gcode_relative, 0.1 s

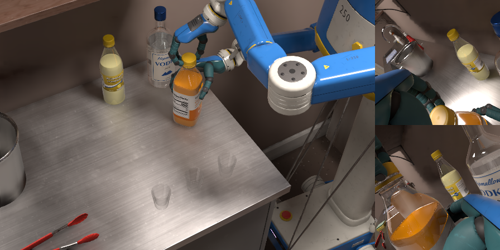R 470 -197 109, 71 66 -26, 68 -73 0, 67, tips 15 7 125, 21 88 125, 4 89 125. L 472 -200 235, 0 0 -100, -99 13 0, 32, tips 15 -23 124, 21 -69 125, 4 -71 125. Base. Camera 991 839 1303, -29 -58 -76, -90 43 2

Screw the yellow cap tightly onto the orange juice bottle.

T1 G91 G1 X0.0 Y0.0 Z0.0 A0.0 B0.0 C0.0 S51.7
T2 G91 G1 X-0.7 Y0.0 Z-0.9 A0.1 B0.0 C-11.0 S17.1
